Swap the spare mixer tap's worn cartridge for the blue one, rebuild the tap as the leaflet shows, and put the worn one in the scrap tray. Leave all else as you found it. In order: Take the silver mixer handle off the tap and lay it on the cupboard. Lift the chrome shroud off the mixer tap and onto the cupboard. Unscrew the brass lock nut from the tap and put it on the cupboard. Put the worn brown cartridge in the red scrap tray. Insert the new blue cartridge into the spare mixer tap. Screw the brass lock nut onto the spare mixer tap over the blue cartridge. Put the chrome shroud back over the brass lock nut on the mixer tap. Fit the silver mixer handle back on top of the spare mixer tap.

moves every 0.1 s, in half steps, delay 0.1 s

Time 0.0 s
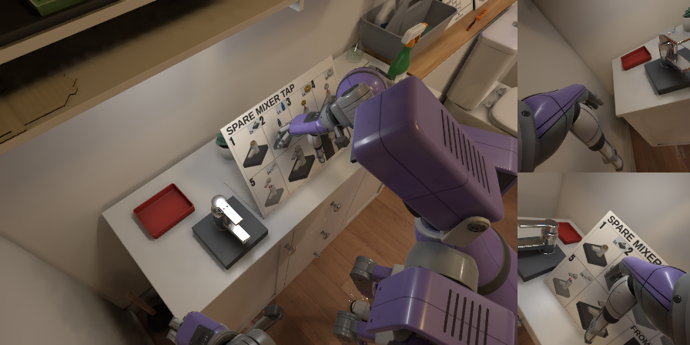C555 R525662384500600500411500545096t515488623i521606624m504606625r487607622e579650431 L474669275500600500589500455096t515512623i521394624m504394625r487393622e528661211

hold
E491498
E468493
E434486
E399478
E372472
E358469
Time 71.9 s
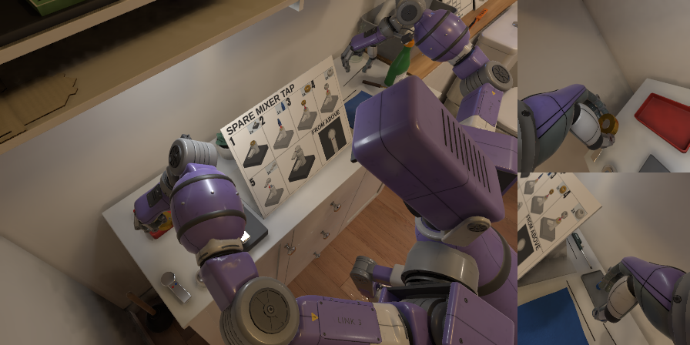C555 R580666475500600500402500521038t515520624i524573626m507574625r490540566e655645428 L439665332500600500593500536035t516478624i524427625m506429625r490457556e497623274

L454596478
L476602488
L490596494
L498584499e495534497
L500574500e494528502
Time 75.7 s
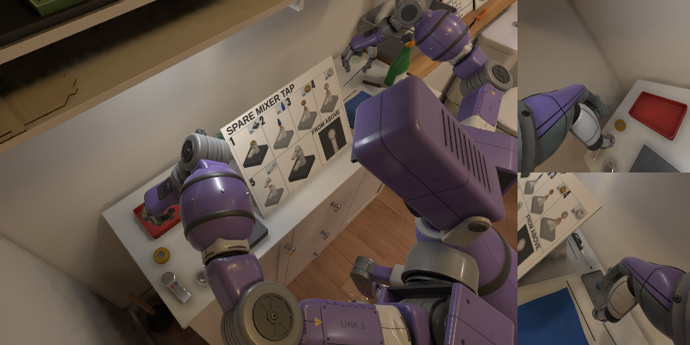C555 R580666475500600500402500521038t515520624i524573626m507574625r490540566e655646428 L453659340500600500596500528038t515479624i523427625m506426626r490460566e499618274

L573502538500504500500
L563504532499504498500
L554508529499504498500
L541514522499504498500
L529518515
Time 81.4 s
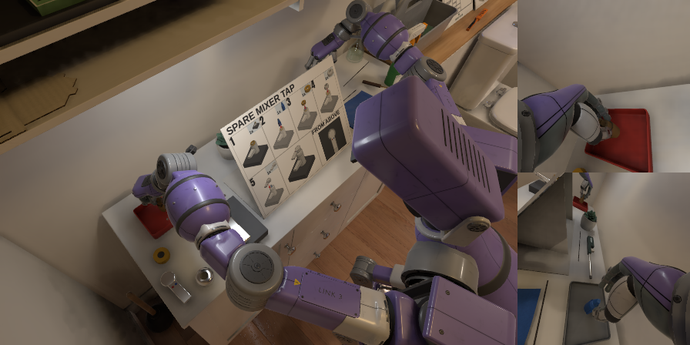C555 R552681488500600499403500475038t515520624i524573626m507574625r490540566e615649439 L429689363500600500598500479010t515467624i523442625m506442625r490457556e495640295

L502530499t500489497i499505498m500506498
L500516500t500490497
R501500502500500500500 L500508500m500505497
Lt500489496
R498500501 Lt501487496m500506497
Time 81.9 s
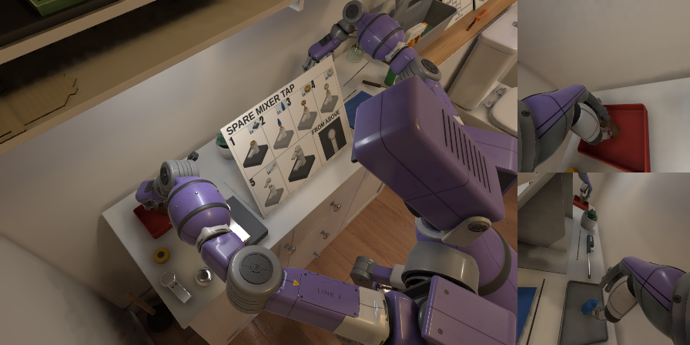C555 R551682489500600500403500474038t515520624i524573626m507574625r490540566e613649439 L429693363500600500598500479010t515467624i523442625m506442624r490457556e495641294

Lt501484495i499506498m500507497
Lt500492498i500503499m500504499
Lt500501500i500501500m500501500
L500504500500502500500i500499500m500499500
L500502500t500502500i499498500m500498500
L500502500500502500500t500502500i500497500m500497500
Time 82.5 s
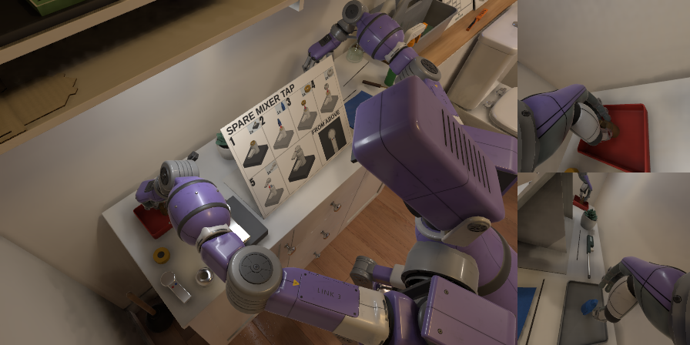C555 R551682489500600500403500474038t515520624i524573626m507574625r490540566e613649439 L429693363500600500598500478013t515469624i524441625m506442624r490457556e495641294

L500500500500502500500t500502500i500497500m500496500
L500498500t500508500i500491500m500488501r500501504
Lt500509500i500488500m500483501r500501505
Lr500501505
Lm500495500r500501505
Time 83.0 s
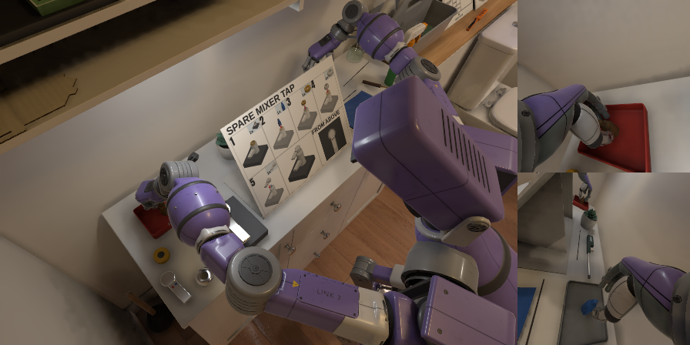C555 R551682489500600500403500474038t515520624i524573626m507574625r490540566e613649439 L429693362500600500597500477034t515477624i523430625m506428625r490458560e495641294

Lm500501500r500501505
R500510500
R500526500
R502538499
R502542499
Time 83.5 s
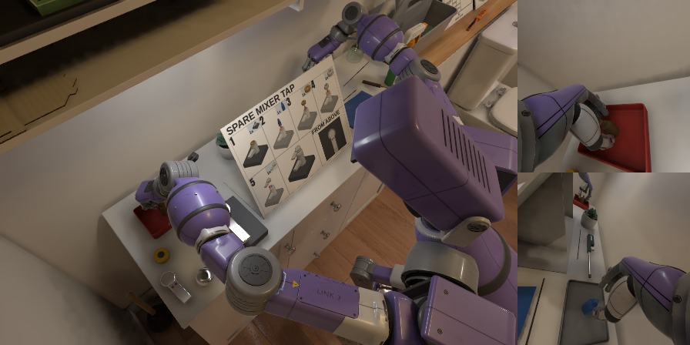C555 R551685489500600500403500474038t515520624i524573626m507574625r490540566e614651439 L429693362500600500597500478038t515480624i523427625m506426625r490459566e495641294

R500538500
R500532500
R500522500
hold
hold
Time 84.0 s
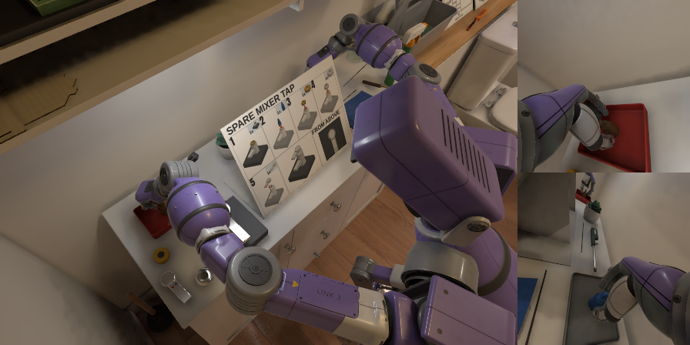C555 R551693489500600500403500474038t515520624i524573626m507574625r490540566e615654439 L429693362500600500597500478038t515480624i523427625m506427625r490459566e495641294

hold
Rt500506500i500494500m500494500
R500502500t500511500i500488500m500489500
Rt500512500i500487500m500488500
Rt500511500i500493500m500489500
Rt500504500i500495500m500494500
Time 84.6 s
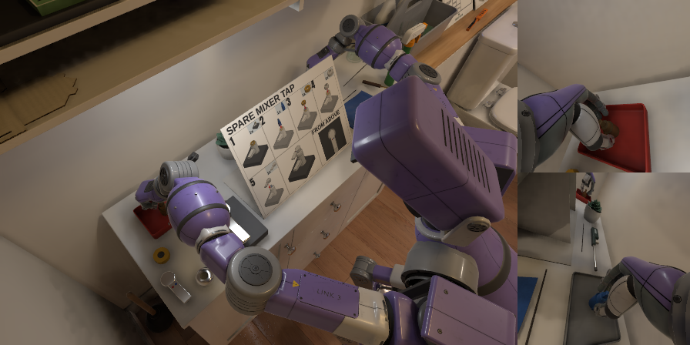C555 R551693489500600500403500474015t515532625i524561626m507562626r490540566e615654439 L429693362500600500597500478038t515480624i523427625m506427625r490459566e495641294

Rt500500499i500498499m500499499
Rt501512496i499493498m499494497r500500499
Rt502522491i498489495m499490494r500500497
Ri498490496
Rt502517494i499492497m500490495r500500497
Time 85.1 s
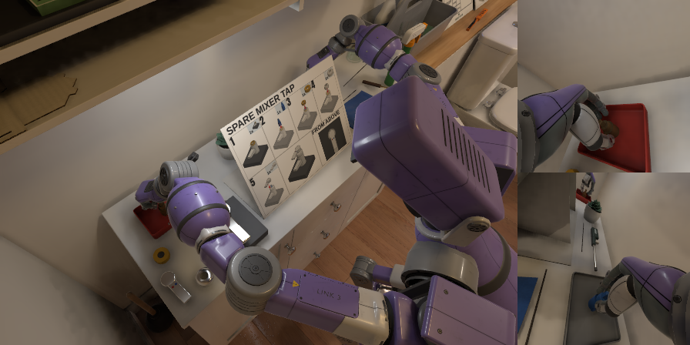C555 R551693489500600500403500474011t515534624i524558625m506561626r490540564e615654439 L429693362500600500597500478038t515480624i523427625m506427625r490459566e495641294

Ri498491497m500488495r500500497
Rt502517494
R500498500r500500497 L500498500
R500486500t502516495m499489495r500501497 L500486500
R500468500500502500500 L500470500
